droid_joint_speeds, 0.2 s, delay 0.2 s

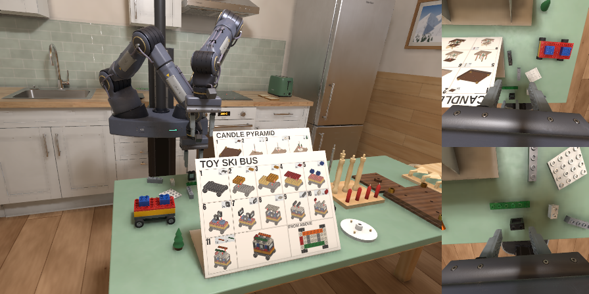R joints -42 72 6 92 -35 36 66, 340 144 838, 0 -1 -100, 20 -98 1, 49. L joints -6 40 8 82 -28 65 29, 537 152 1039, 0 0 -100, 6 -100 0, 49. Torso joints 595. Base. Camera 1372 47 1298, -92 19 -34, 18 98 6

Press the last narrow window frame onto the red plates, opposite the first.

[0.00, 0.00, 0.00, 0.00, 0.00, 0.00, 0.00, 0.55, 0.48, -0.53, -0.09, 0.47, 0.06, -0.15, -0.54, 0.55, 0.000, 0.000, 0.000, 0.00]
